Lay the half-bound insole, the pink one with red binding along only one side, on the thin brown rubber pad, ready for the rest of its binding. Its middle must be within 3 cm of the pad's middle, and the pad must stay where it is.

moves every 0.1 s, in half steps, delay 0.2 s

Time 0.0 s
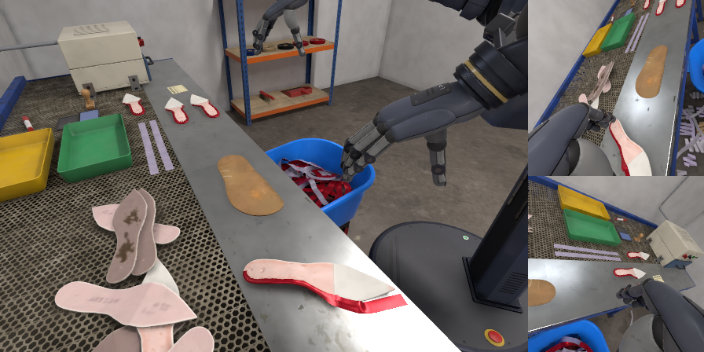C536 R509540445500600500405500532096t515488623i521606624m504606625r487607622l472604602e587498498 L545557332500600500595500468096t515512623i521394624m504394625r487393622l472396602e602567284

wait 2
Li501500500r500511501l500502501
Li502500500m501500500r500542494l502524507
Lm502500500r502564467l506554496
Li502500500r503553448l507562468
R500500500 Lr502525452l504540454
Ll502513464
hold
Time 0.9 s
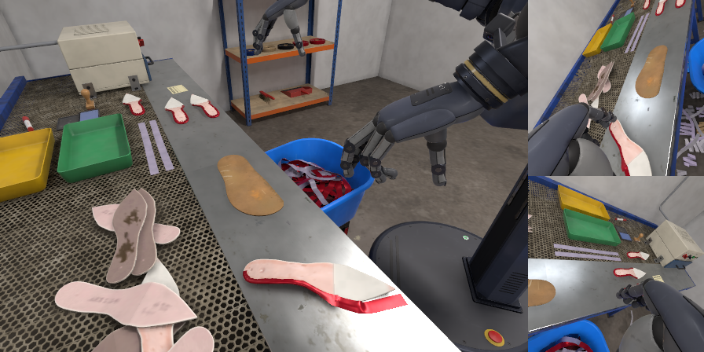C536 R509540445500600500405500532096t515488623i521606624m504606625r487607622l472604602e587498499 L544557332500600500595500468096t515512623i523394624m506394625r489456593l477448599e602567284

Lr500500498
L498502500r500500499l501500498
L496504500500498500500e508492493
L492506499500494500500l500500498e513488489
L488510499500492500500t500499500m500501500l500500498e513488489
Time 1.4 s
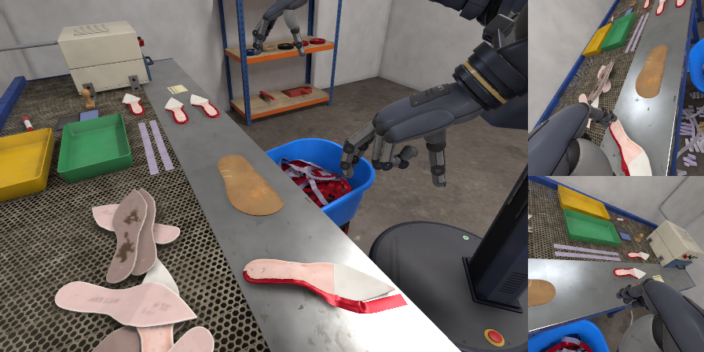C536 R509540445500600500405500532096t515488623i521606624m504606625r487607622l472604602e587498498 L544557332500600500595500468096t515512623i524395624m506394625r490460567l479461563e603567284

L484516499500488500500e510492493
L480520497500484500500i500501500l500500498e506496496
L476520496500482500500t500499500m500501500
L472524494500480500500t500498501i500502501m500502500
L470526494500478502500t500499501
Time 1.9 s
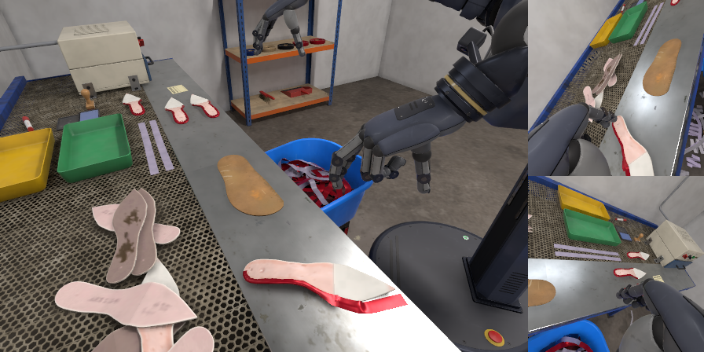C536 R509541445500600500405500532096t515488623i521606624m504606625r487607622l472604602e587498498 L540561331500600500598500479096t515511623i524395624m506395625r490460566l478461560e605565282

L468528494500476502500t500498501i500502501m500502500
L466530494500474502500t500499500
L464530494500472500500t500498500i499500500
L464530494500470500500t500496501i500501500m500502500
L464532494500468500500t500499500i500500499m500501500
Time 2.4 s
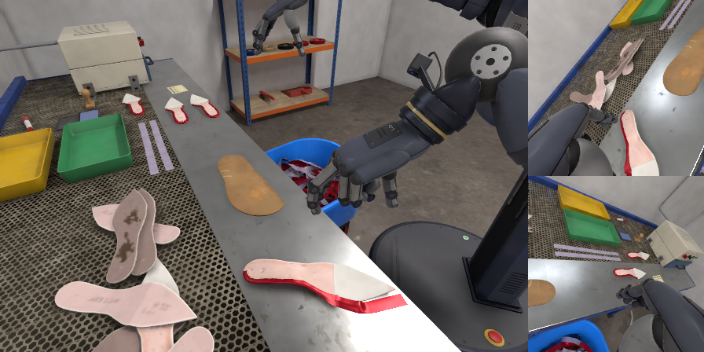C536 R509540445500600500405500532096t515488623i521606624m504606625r487607622l472604602e587498498 L531569329500600500600500502096t515509624i524397625m506397625r490460566l478461559e604563281

L464532494500466500500t500497501i501500500m500501500
L466532496498466502500t500499500i500501500m500501500
L468532496498466502500t500497501i500503501m500502500e466470496
L468528494500466500500t500492501i500506501m500504500r500500498l501500499
L470524494500464500500t500499500i500501500m500501500r500500499l501500500
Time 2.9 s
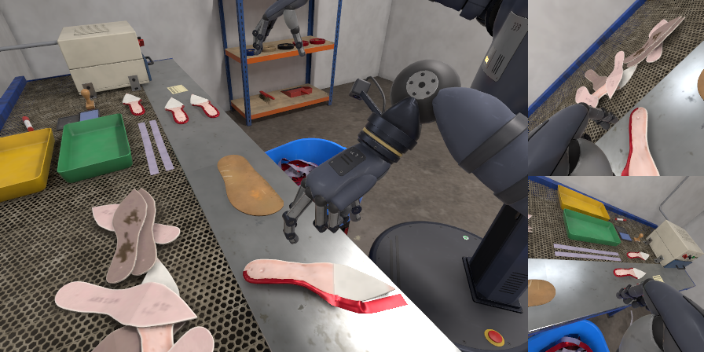C536 R509540445500600500405500532096t515488623i521606624m504606625r487607622l472604602e587498498 L521578328500600500594500533092t515505625i524399625m506399625r490460566l478461559e597557280

L472522494500464502500t500491501i500504501m500505501r500500498l501500499
L476520496500464502500t500503499i500501499m500502500r500500501l500500501
L480520497500464500500t500496500i500502500m500504500r501500500l500499500
L484516497500466500500t500489501i500505501m500507500r500499498l500499498
L488510499500466500500t500499500i500501500m500502500r500500501l501500500e470520528
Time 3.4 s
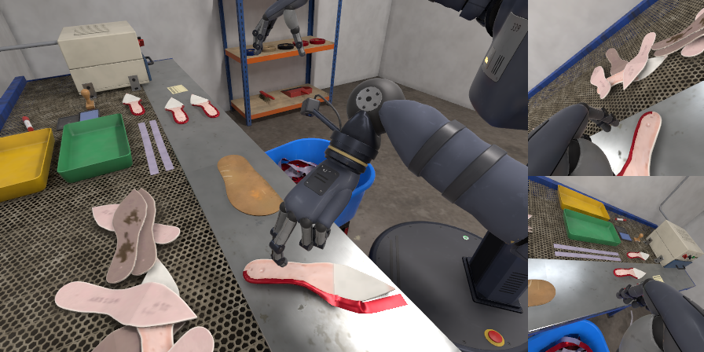C536 R509540445500600500405500532096t515488623i521606624m504606625r487607622l472604602e587498498 L513584326500600500577500563081t515500625i524404626m506404626r490460565l479461559e586555283

L494506500500466500500t500495500i500504500m500504500r500500499l500500499e469506522
L498502502500468500500t500507499i500498499m501498500r500500502l500501502e471488512
L500500502500470500500t500504499i500497499m500501499l500500501e468456498
L500498500500470500500t500496500i500501500m500504500r500500499l500500499e467436490
L500498498500472500500t500501500i499500500m500502500r500500501l501500500e471436492
